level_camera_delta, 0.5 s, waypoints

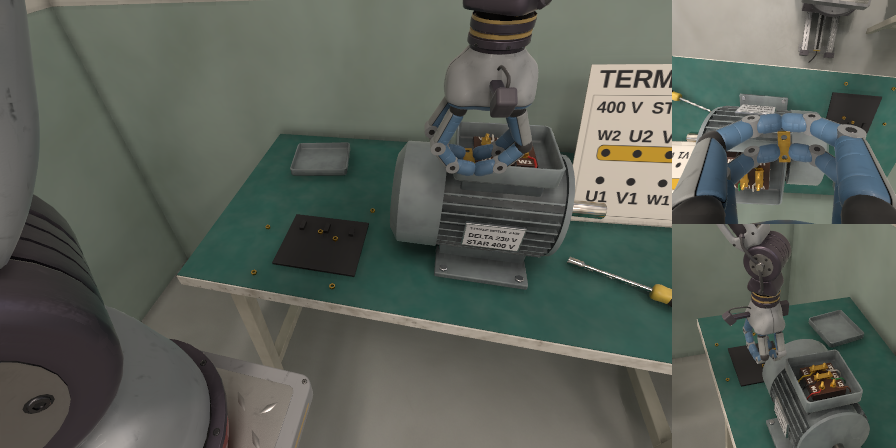R 156 273 390, -1 100 0, -99 -1 14, 0, tips 18 -8 130, 18 5 130, -18 12 130, -18 -12 130. Base. Camera 535, -5 68 73, 100 7 0

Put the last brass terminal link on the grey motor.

R600504525500514500501t500502499i500497499m500496498r500504498 B500500500
